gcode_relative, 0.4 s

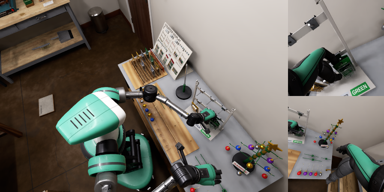R 506 -309 433, 0 0 -100, 100 0 0, 96, tips 15 -12 123, 21 106 124, 4 106 125, -13 107 122, -28 104 102. L 713 29 134, 31 0 -95, -85 -45 -28, 25, tips 12 -12 125, 24 -53 125, 6 -52 125, -10 -43 56, -21 -42 51. Base. Camera 354 -392 1301, -5 51 -86, 98 -12 -13

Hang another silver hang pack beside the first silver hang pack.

T2 G91 G1 X-1.2 Y-0.2 Z22.9 A0.0 B0.0 C0.0 S24.9
